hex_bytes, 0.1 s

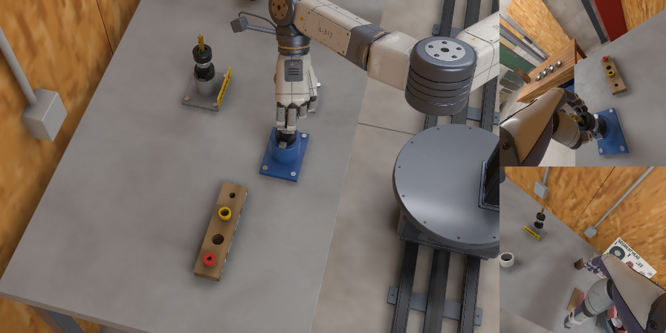R 214 887 1122, 0 100 0, -97 0 26, 96, tips 15 -12 123, 21 106 124, 4 106 125, -13 107 122, -28 104 102. L 47 1034 753, 0 100 0, -1 0 100, 36, tips 16 -21 124, 23 -72 125, 6 -73 125, -10 -40 66, -22 -39 59. Camera 1184, -2 85 52, 100 2 0

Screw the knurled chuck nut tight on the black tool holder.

8018008008008007FF0008008008008008008008008008008008008008008008007FF7FF800806800AA0CCC8017D37EC7FB81E7F78008197F9800800800800800800
